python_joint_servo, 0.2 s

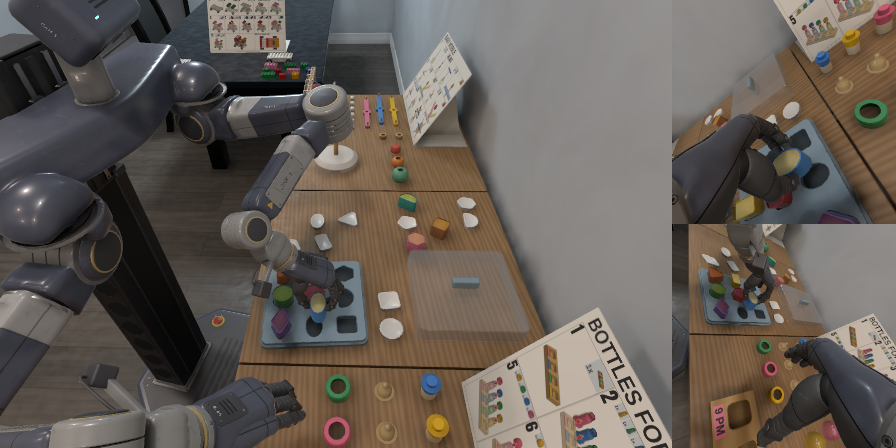R joints 85 81 -63 94 111 -93 -47, 400 -361 213, 0 0 -100, 50 86 0, 96, tips 15 -12 123, 21 106 124, 4 106 125, -13 107 122, -28 104 102. L joints -6 97 -105 98 63 -94 123, 411 -62 90, 0 0 -100, -96 -29 0, 28, tips 15 -25 125, 24 -68 125, 6 -69 125, -10 -43 56, -22 -42 51. Torso joints 479. Camera 564 -514 759, -17 71 -68, 97 22 -2
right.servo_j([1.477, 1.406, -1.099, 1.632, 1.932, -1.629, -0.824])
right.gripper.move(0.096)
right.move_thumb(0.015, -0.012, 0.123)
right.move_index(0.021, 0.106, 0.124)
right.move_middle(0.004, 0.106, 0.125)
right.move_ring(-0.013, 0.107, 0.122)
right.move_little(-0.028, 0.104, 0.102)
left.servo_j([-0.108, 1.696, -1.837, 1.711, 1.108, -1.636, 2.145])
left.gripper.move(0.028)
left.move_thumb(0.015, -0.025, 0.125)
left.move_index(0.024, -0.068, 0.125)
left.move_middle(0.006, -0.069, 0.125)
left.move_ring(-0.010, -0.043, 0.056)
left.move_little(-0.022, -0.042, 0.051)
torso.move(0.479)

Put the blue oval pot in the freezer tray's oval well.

right.servo_j([1.475, 1.410, -1.096, 1.631, 1.935, -1.631, -0.822])
left.servo_j([-0.135, 1.669, -1.864, 1.712, 1.074, -1.609, 2.163])
left.gripper.move(0.014)
left.move_thumb(0.017, -0.043, 0.120)
left.move_index(0.023, -0.058, 0.123)
left.move_middle(0.006, -0.061, 0.122)
left.move_little(-0.021, -0.042, 0.051)
torso.move(0.477)
